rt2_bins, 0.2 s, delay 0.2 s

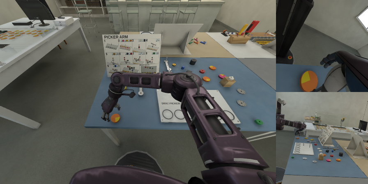R 316 184 59, 0 0 -100, -88 47 0, 66, tips 13 1 105, 20 79 106, 5 78 105, -8 33 55, -18 33 50. Base. Camera 126 14 513, 62 12 -78, 19 -98 0

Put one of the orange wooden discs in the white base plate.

0 127 127 112 128 128 128 47 128 128 128 128 128 128 128 128 128 128 128 128 128 128 128 128 128 128
